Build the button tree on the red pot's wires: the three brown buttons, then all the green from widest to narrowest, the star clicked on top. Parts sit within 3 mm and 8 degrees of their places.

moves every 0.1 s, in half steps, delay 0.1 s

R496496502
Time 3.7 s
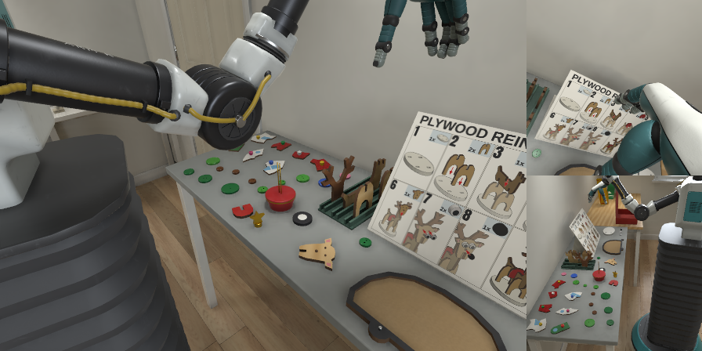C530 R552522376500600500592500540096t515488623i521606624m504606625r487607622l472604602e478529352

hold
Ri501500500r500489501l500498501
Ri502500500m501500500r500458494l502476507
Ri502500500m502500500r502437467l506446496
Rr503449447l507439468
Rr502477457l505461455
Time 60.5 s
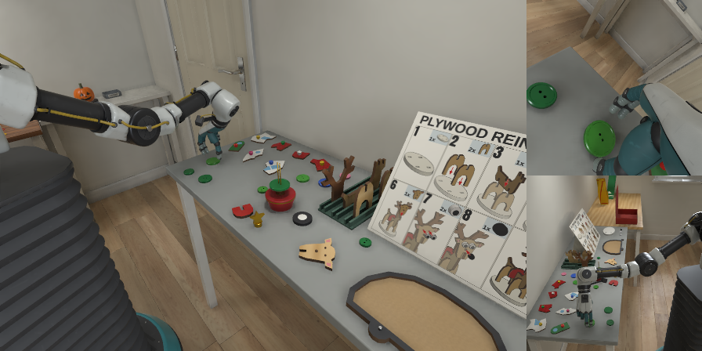C530 R440619507500600500426500567064t515507624i524586625m506586625r490540566l479539560e411561432

hold
hold
R499506499
R499516499501500501500
R499520499
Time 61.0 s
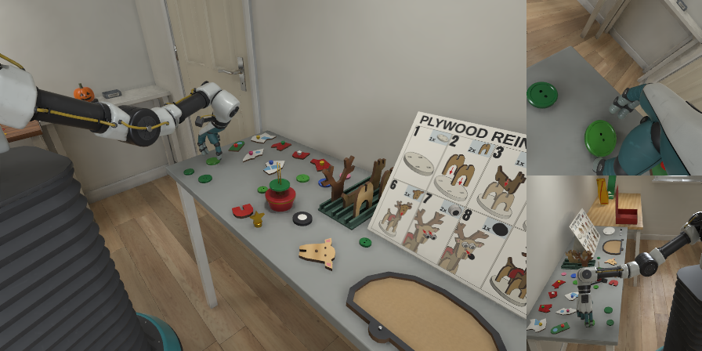C530 R440620506500600500426500567064t515507624i524586625m506586625r490540566l479539560e411561432

R499518499
R497514500
R499512499
hold
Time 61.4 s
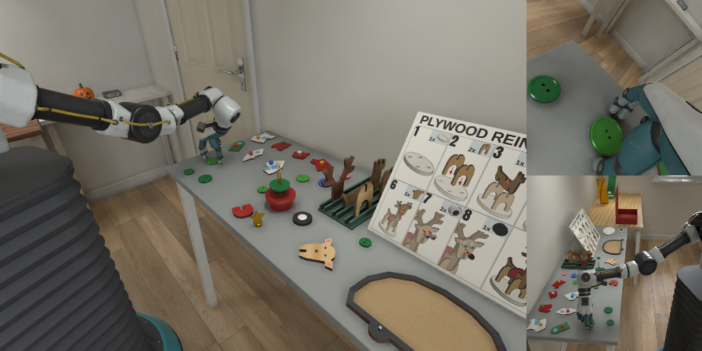C530 R441624507499600501426499567064t515507624i524586625m506586625r490540566l479539560e412559433

R497500497
hold
Rt499505500i500495500m500495500
hold
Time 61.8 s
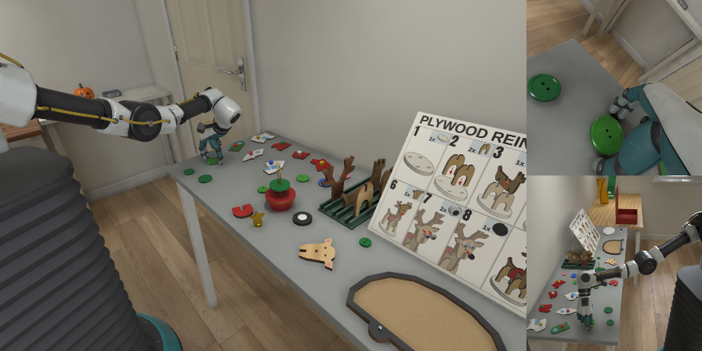C530 R441624507500600501426499567064t515507624i524586625m506586625r490540566l479539560e412558433

Ri500495500m500495500
Rt500505500i500495500m500495500
Rt500505500i500495500m500495500
Rt500505500
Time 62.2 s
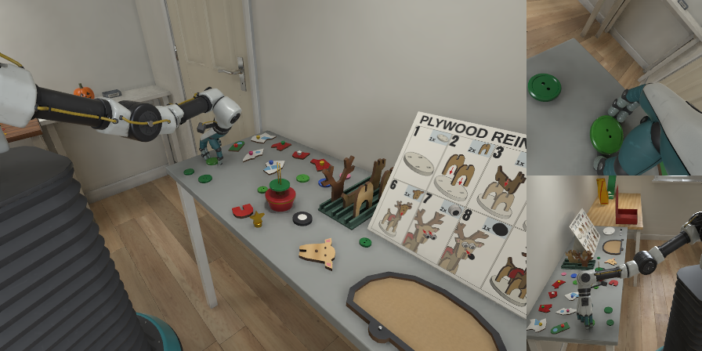C530 R441624507500600500426499567055t515509624i524580625m506579625r490540566l479539560e412558433

Ri500499500m500499500
Rt500504500i500499500r500500499l500500498
Rt500504500m500499500r500500498
Ri500498500
hold
R496494499t500504500r499501498l501500499
R496488499
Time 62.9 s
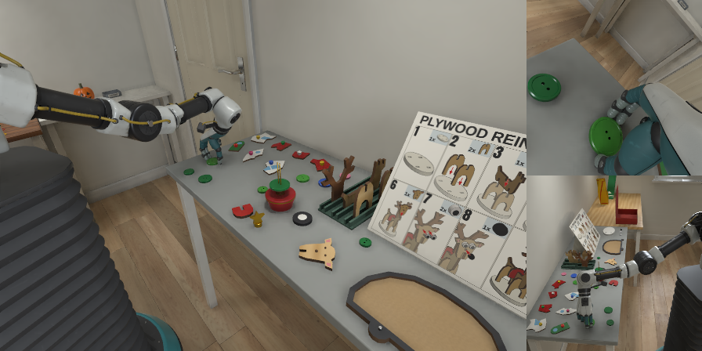C530 R441624507500600500426499567050t515512624i524577626m506576625r491540564l478539558e412558433

R496478499t500504500i500498500m500499500
R497468497m500498500
R497460497
R497460497
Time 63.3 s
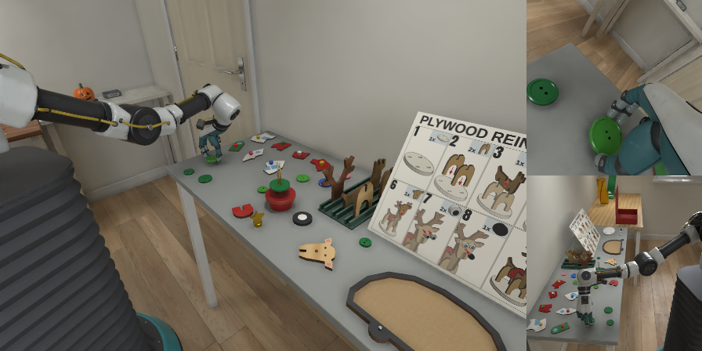C530 R441620507499600501426499567049t515513624i524577626m506576625r490541562l479539557e411560433

R497470497
R496486499
hold
R497496500
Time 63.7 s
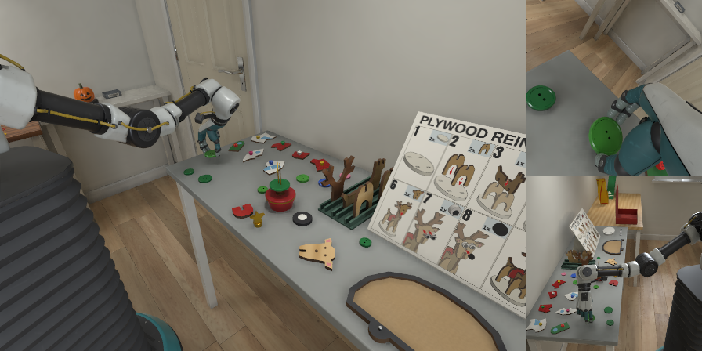C530 R440616506499600501426499567049t515513624i524577626m506576625r490541562l479539557e411561432

hold
R504492496500502500500
R515486492500508500500
R534474482500516500500
R551460473499526501500
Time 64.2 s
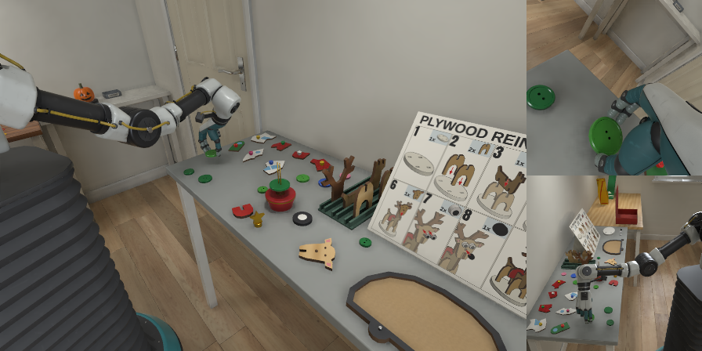C530 R442615506499600501427499569049t515513624i524577626m506576625r490541562l479539557e411562431

R564448461499532501500
R571436453499538501500
R569432446499538501500
R566424441497540500500
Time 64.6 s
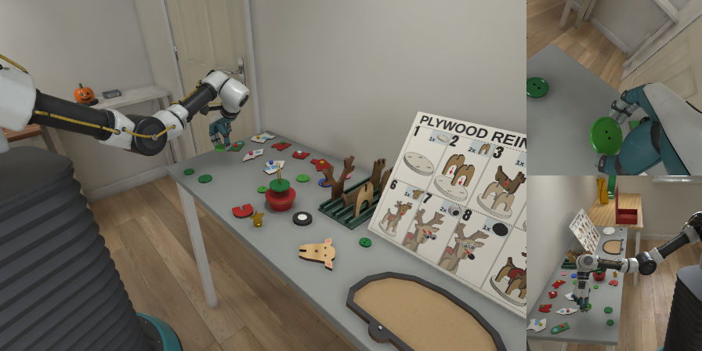C530 R454607499498600500442499582049t515513624i524577626m506576625r490541562l479539557e417565424

R557422436499538501500
R550418432499538501500
R544420427499538501500
R539426420499540499500
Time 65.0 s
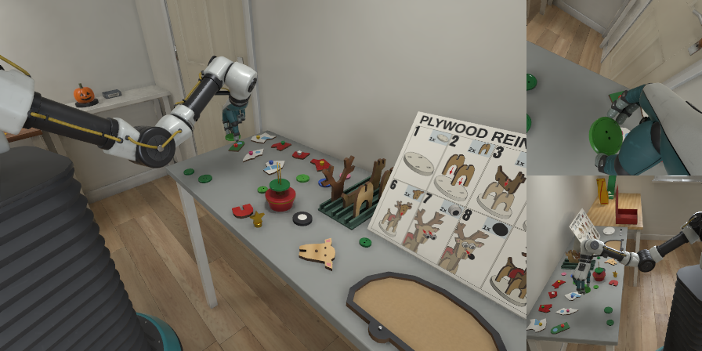C530 R466592488498600500466499594049t515513624i524577626m506576625r490541562l479539557e424569414

R539440411499538499500
R541458403500538500500
R547478400500536500500
R551496398500534500500
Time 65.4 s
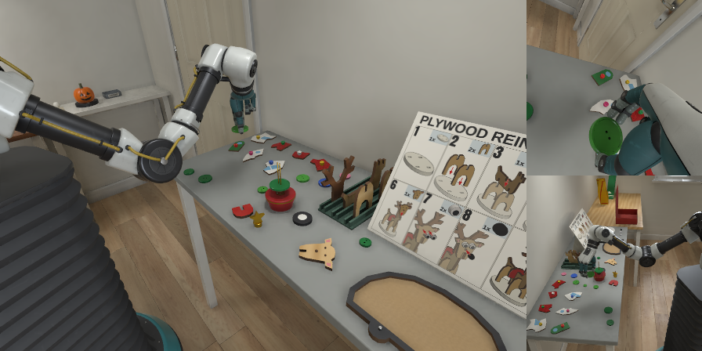C530 R474581471498600500491500600049t515513624i524577626m506576625r490541562l479539557e432571398

R555512402500530500500
R558522405500526500500
R561524407499522499500
R561522407499522499500
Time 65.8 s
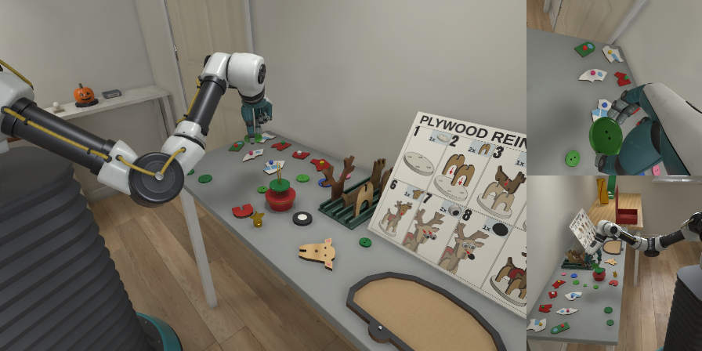C530 R485583452498600501512500599049t515513624i524577626m506576625r490541562l479539557e439569372

R559514413500520497500
R549506424501518496500
R536502444501512496500
R521510465500508497500
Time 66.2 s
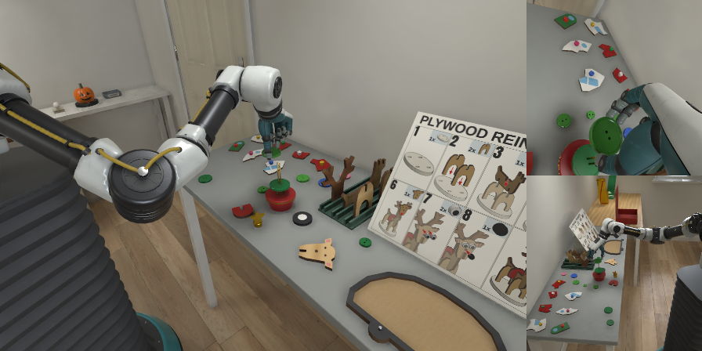C530 R497586435500600501525500597049t515513624i524577626m506576625r490541562l479539557e443558351

R508512485
R501508496
hold
R497498500
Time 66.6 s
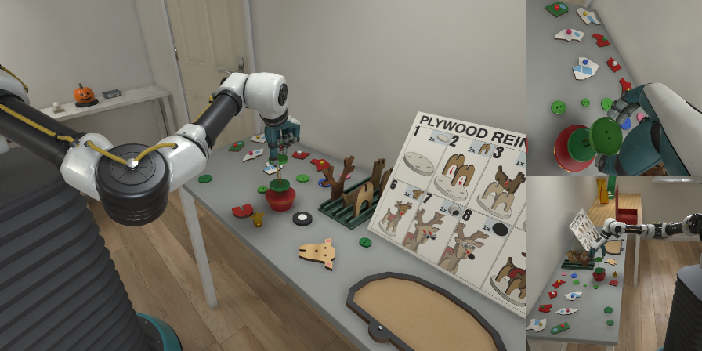C530 R500588430501600501529499596049t515513624i524577626m506576625r490541562l479539557e444554346

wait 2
R497498500
R497500500499500499500
R497502500
R497504500
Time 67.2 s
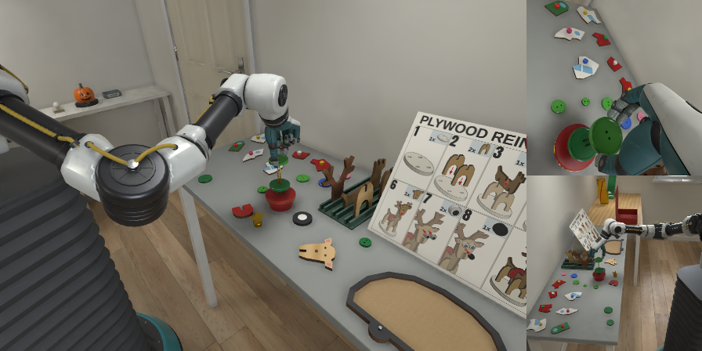C530 R500589430502600500529500596049t515513624i524577626m506576625r490541562l479539557e444554346

R497504500
R497506500
hold
hold
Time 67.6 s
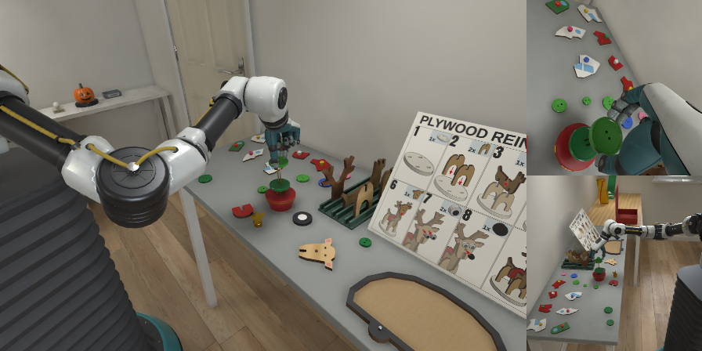C530 R500591430502600500529500596049t515513624i524577626m506576625r490541562l479539557e443555347

hold
R497512500
R497530500
R497554500
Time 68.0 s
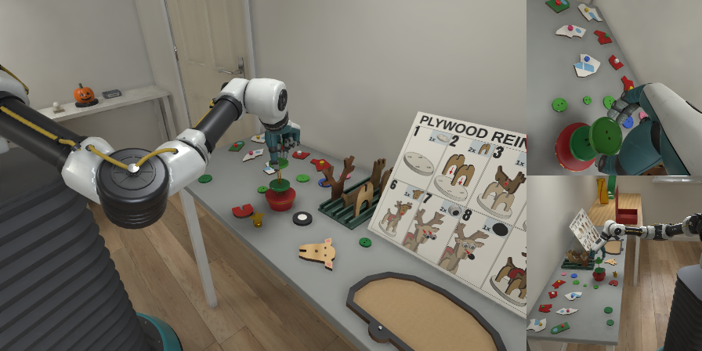C530 R500592430502600500529500596049t515513624i524577626m506576625r490541562l479539557e443556347

R497562500
R497558500
R497540500t501503500
R497520500t500501500i500499500m500499500
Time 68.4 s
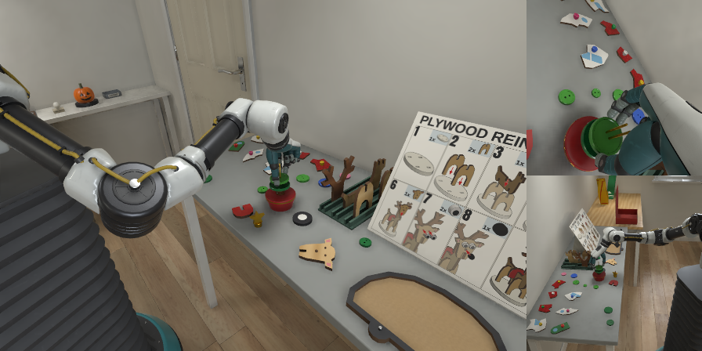C530 R500604430501600500529500596049t515513624i524577626m506576625r490541562l479539557e439562349

Rt500499500i500501500m500501500
Rt500497500i500504500m500504500
Rt500495500i500506500m500506500
Ri500506500m500506500
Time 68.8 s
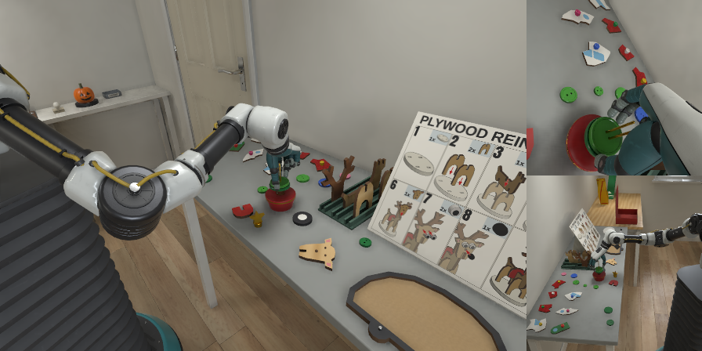C530 R500606430502600500529500596053t515511624i524579626m506579625r490541562l479539557e438564350

Rt500499500m500504500r500500502l500500501
Rt500501500l500500502
Rr500500502
Rt500501500r500500502
Rl500500501
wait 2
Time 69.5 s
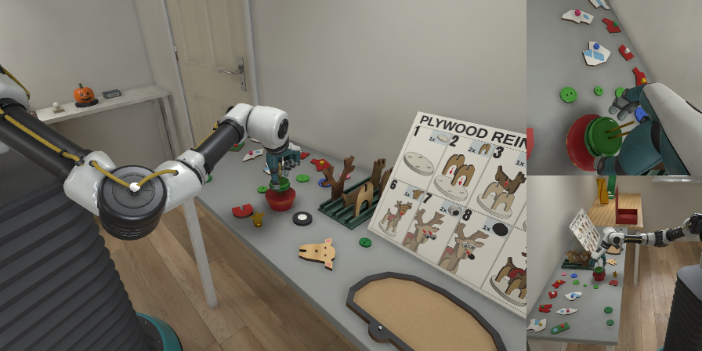C530 R500606430502600500529500596059t515509624i524584626m506583625r490541566l478539559e438564350

R499478499
R499458499
R497428500
R496414502
R493418505500498500500
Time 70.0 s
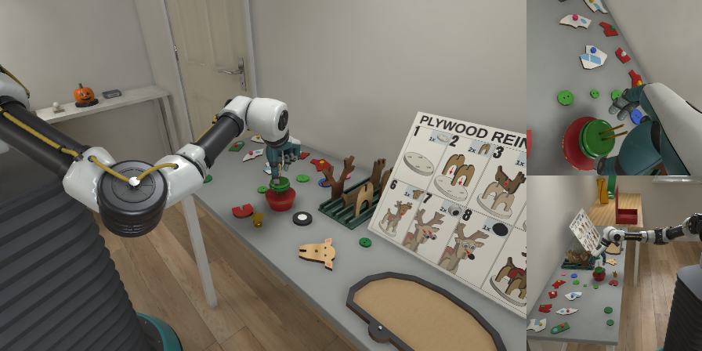C530 R500600430502600500529500596059t515509624i524584626m506584625r490541566l478539559e440560348

R486442509499496501500
R470482522499492501500
R454514534499488501500
R432540546497482503500
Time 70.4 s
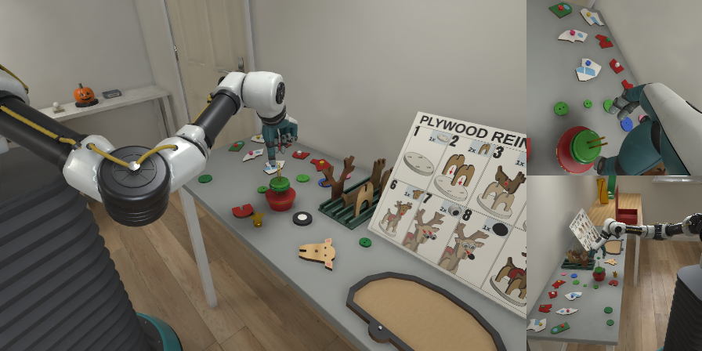C530 R498588432501600499526500596059t515509624i524584626m506584625r490541566l478539559e443556348

R418546558496480502500
R409546566497478500500
R403544569500478500500
R403542569500476500500
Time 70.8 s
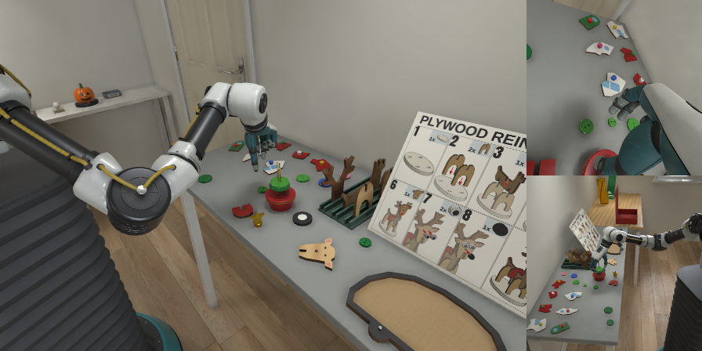C530 R484597442501600497514502599059t515509625i524584626m506584625r490541566l478539559e436570358

R405542568500476500500
R406542569500478500500
R405542568503478500500
R405542568503478500500
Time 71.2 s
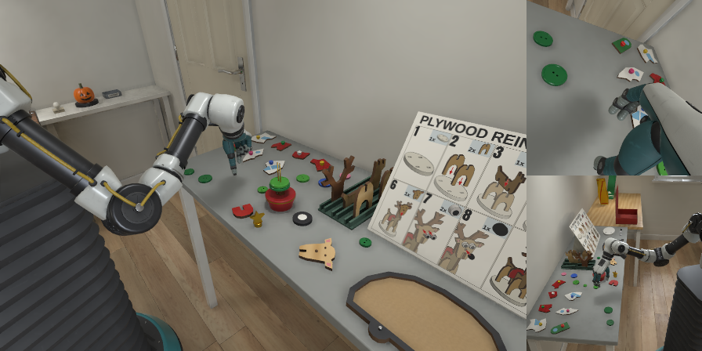C530 R466606456501600498499502600059t515509624i524584626m506584625r490541566l478539559e422584373

R405540565501478501500
R406534561501478501500
R414524555501480501500
R434522538500486500500
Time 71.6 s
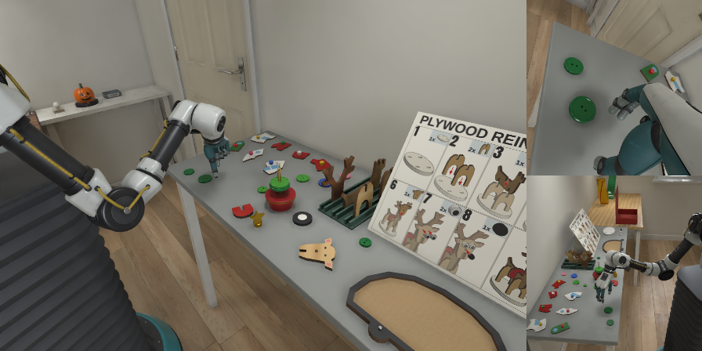C530 R447614468500600499484501599059t515509625i524584626m506584625r490541566l478539559e406591388

R460520524500490500500
R482514508
R493504502
hold
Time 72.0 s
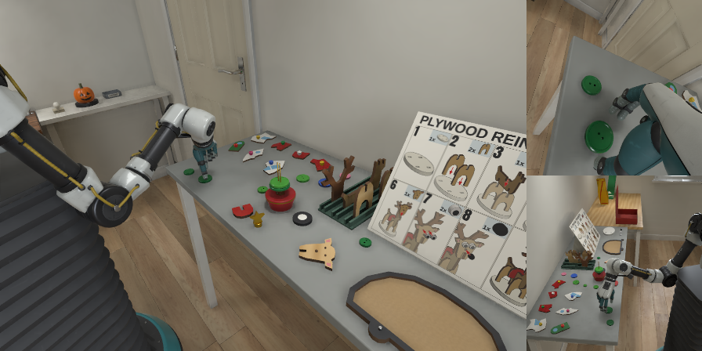C530 R438619474500600499476501597059t515509625i524584626m506584625r490541566l478539559e397593395

hold
R497504500503500500500
R497514500
R499520499
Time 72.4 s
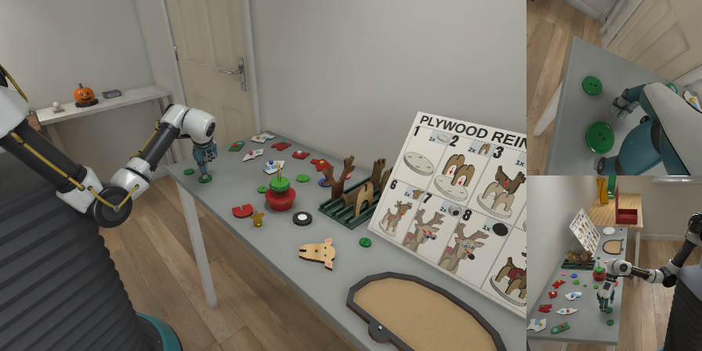C530 R438619474500600500476500597059t515509625i524584626m506584625r490541566l478539559e397593394

R499518499
R499516499
R496514499
R497506500
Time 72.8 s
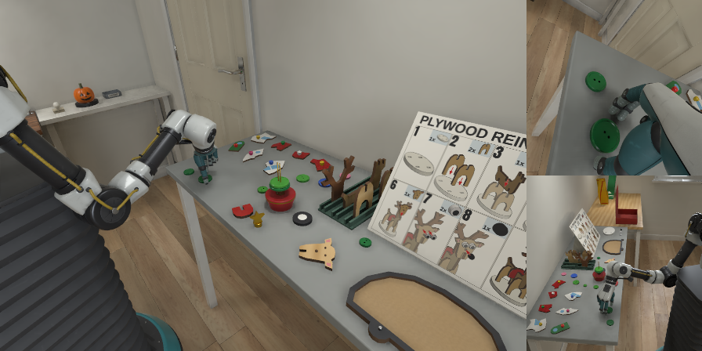C530 R438623474500600501476499597059t515509625i524584626m506584625r490541566l478539559e396594393

hold
Rt500501500
Rt500506500i500495500m500495500
Rt500511500i500490500
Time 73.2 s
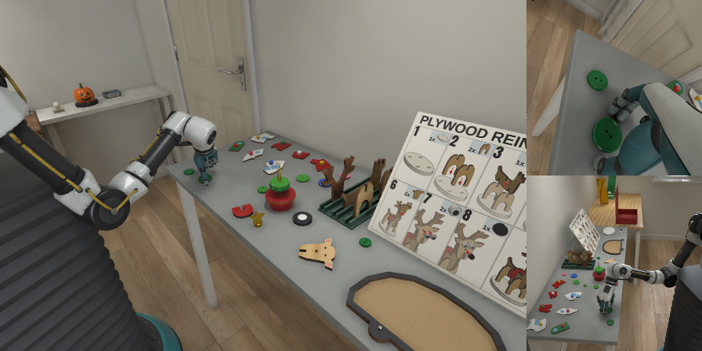C530 R438624474500600501476499597060t515509624i524584626m506583625r490541566l478539559e396594393

Ri500495500m500495500
Rt500504500i500495500m500495500
Rt500504500m500495500
Rt500504500
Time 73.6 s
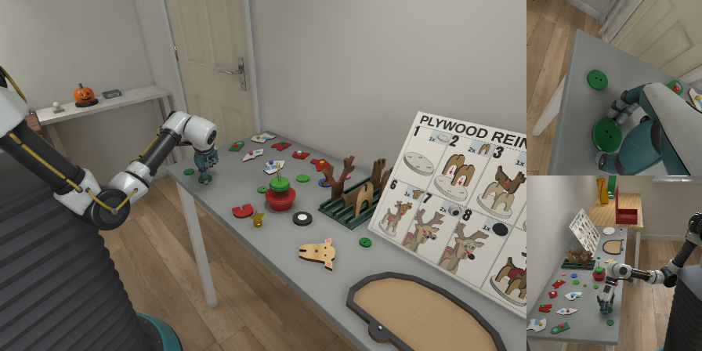C530 R438624474500600500476500597046t515515625i524576626m506577625r490541566l478539559e396594393

Rt500501500m500499500
Rt500503499i500498499r500500499l501500499
Rt500504499i500497499m500499499r500500498l501500498
hold
Rr500500498
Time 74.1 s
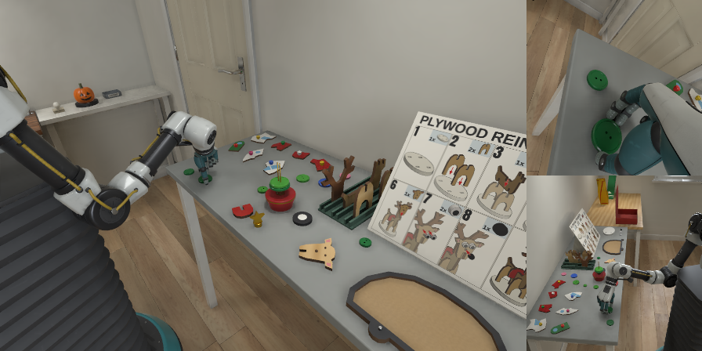C530 R438624474500600500476500597044t515515624i524574625m506575625r490541565l479539559e396594393

R497494500l500500499
R497486500
R497476500
R499468499
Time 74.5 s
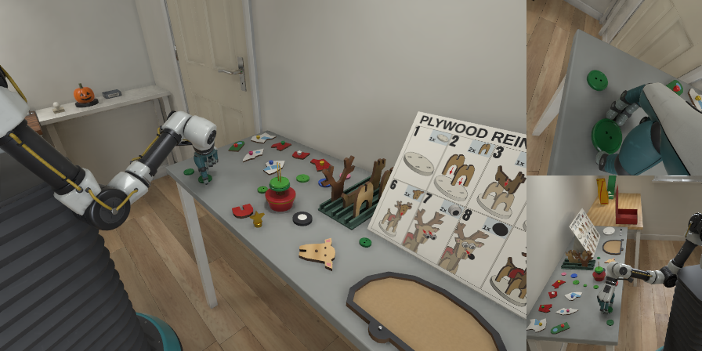C530 R438624474500600500476500597044t515515624i524574625m506574625r490541563l479539557e396594393

R499462499
R497460500
R497470500
hold
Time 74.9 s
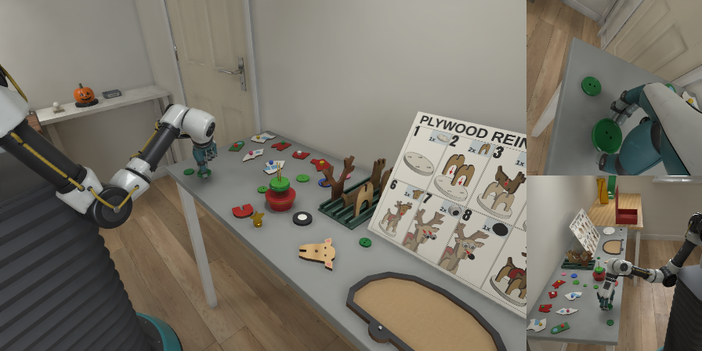C530 R438617474500600501476499597044t515515624i524574625m506574625r490541563l479539557e397593394

hold
hold
R511488494500504500500
R527476484500510500500
R551458470497518500500
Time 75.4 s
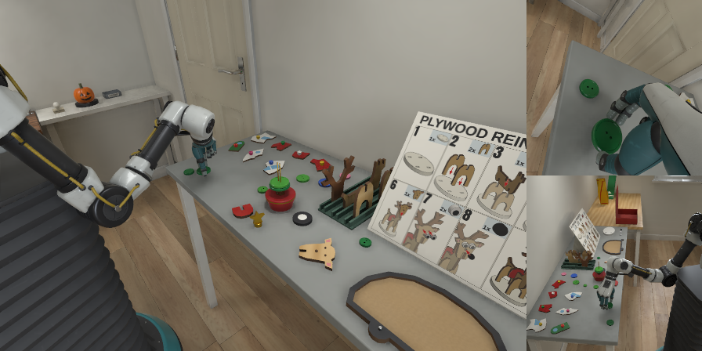C530 R439616474500600501477499597044t515515624i524574625m506574625r490541563l479539557e398593394

R566446459496524502500
R576432450496528502500
R576426447497530500500
R576418445496532499500
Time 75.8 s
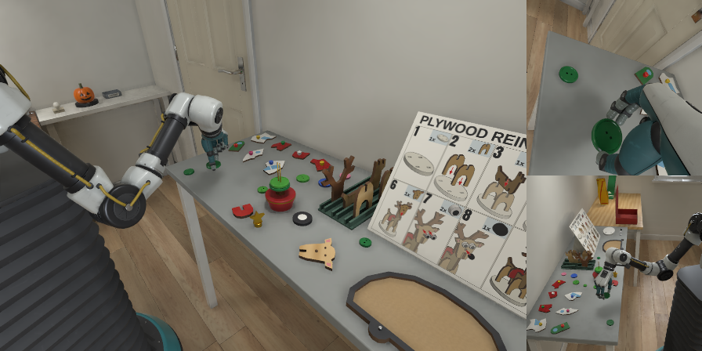C530 R451607467499600499491501600044t515515624i524574625m506574625r490541563l479539557e410590388

R572420443496532499500
R577428438496536502500t501504500m500499500
R581442433497538500500
R589462427499540501500
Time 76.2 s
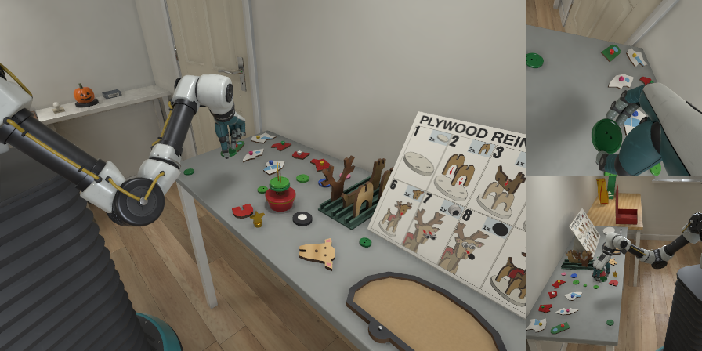C530 R466592456499600497513504599044t515516624i524574625m506574625r490541563l479539557e426581376

R593478425500540500500
R595492427501538499500
R592496430503536497500
R585494434504532496500
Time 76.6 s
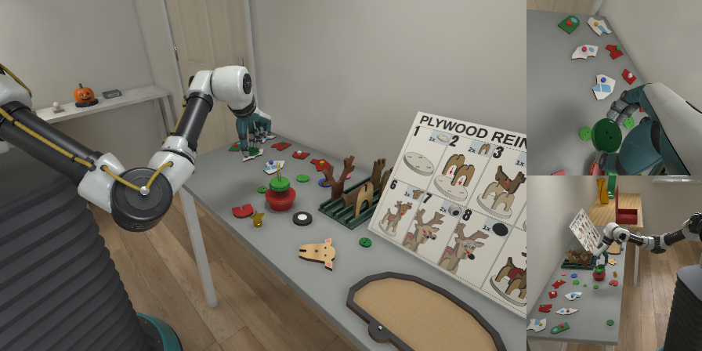C530 R484588442497600497538504592043t515516624i524574625m506574625r490541563l479539557e438568358

R571492445504526496500
R546500463503516497500
R526510480501510499500
R508510494
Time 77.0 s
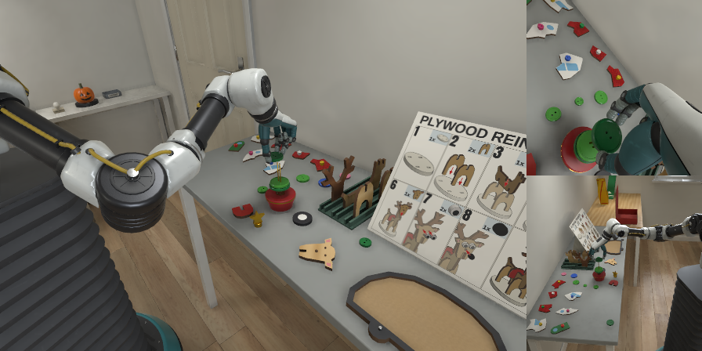C530 R499587431499600499554501584043t515516624i524574625m506574625r490541563l479539557e442557346

hold
hold
hold
R497498500500498497500
R497498500498498496500
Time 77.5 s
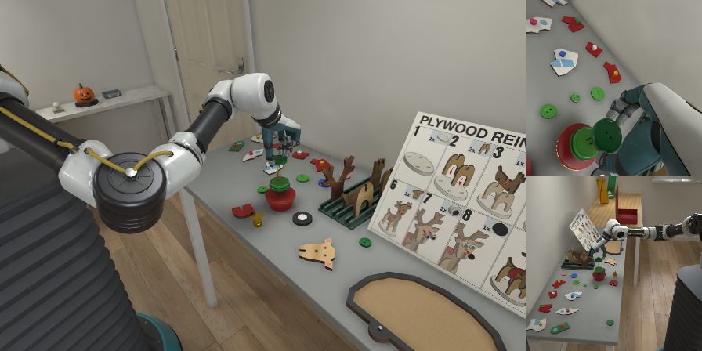C530 R500589430499600500556501583043t515516624i524574625m506574625r490541563l479539557e442557346

R497500500
R497502503
R499506501
R497506500
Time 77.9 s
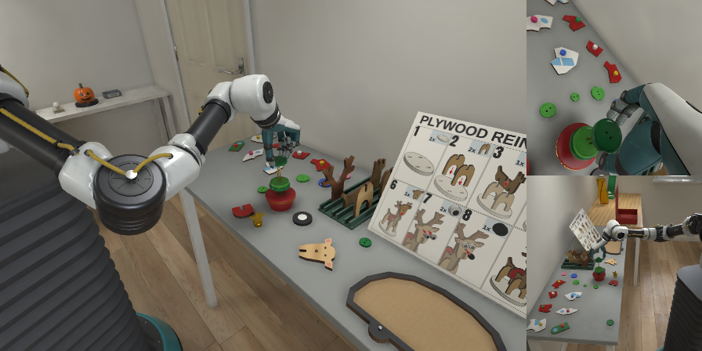C530 R500590430500600499555501583043t515516624i524574625m506574625r490541563l479539557e441558346

hold
hold
hold
R497510500
R497528500
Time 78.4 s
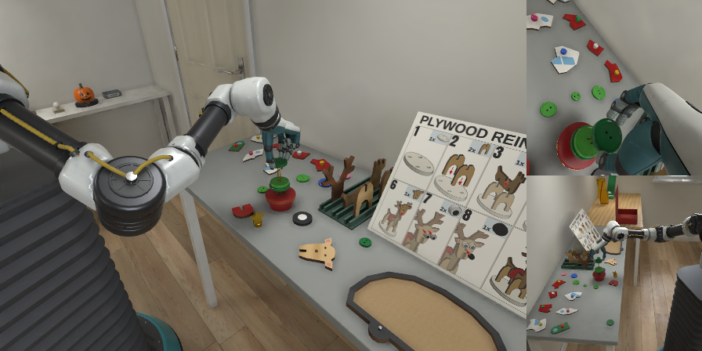C530 R500591430501600499555501583043t515516624i524574625m506574625r490541563l479539557e441559346

R497548500
R499556501
R497548500
R497534500t500502500i499498500
